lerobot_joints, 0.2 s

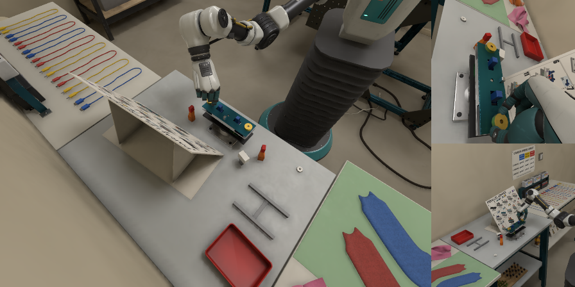R joints 62 32 64 53 -100 -48, 617 -414 113, 0 0 -100, 71 70 0, 10, tips 16 29 124, 16 63 125, 7 44 63, -10 42 57, -22 42 51. Torso joints 249. Base. Camera 1039 -203 630, -45 -20 -87, -44 90 2
{"j1.pos": 62.5, "j2.pos": 31.8, "j3.pos": 64.4, "j4.pos": 52.5, "j5.pos": -100.2, "j6.pos": -48.4, "grip.pos": 10, "thumb_x.pos": 16.4, "thumb_y.pos": 29.1, "thumb_z.pos": 124.1, "index_x.pos": 16.1, "index_y.pos": 62.9, "index_z.pos": 124.8, "middle_x.pos": 6.6, "middle_y.pos": 44.4, "middle_z.pos": 62.6, "ring_x.pos": -9.9, "ring_y.pos": 41.5, "ring_z.pos": 56.5, "little_x.pos": -21.7, "little_y.pos": 41.5, "little_z.pos": 50.9, "t1.pos": 248.8, "forward.pos": 0.0, "left.pos": 0.0, "turn_left.pos": 0.0}

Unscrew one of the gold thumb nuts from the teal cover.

{"j1.pos": 62.7, "j2.pos": 31.6, "j3.pos": 64.0, "j4.pos": 52.6, "j5.pos": -100.1, "j6.pos": -48.6, "grip.pos": 0, "thumb_x.pos": 16.4, "thumb_y.pos": 31.1, "thumb_z.pos": 124.1, "index_x.pos": 16.1, "index_y.pos": 61.9, "index_z.pos": 124.8, "middle_x.pos": 6.6, "middle_y.pos": 44.4, "middle_z.pos": 62.5, "ring_x.pos": -10.1, "ring_y.pos": 41.8, "ring_z.pos": 56.4, "little_x.pos": -21.4, "little_y.pos": 41.6, "little_z.pos": 50.7, "t1.pos": 248.8, "forward.pos": 0.1, "left.pos": 0.0, "turn_left.pos": 0.0}
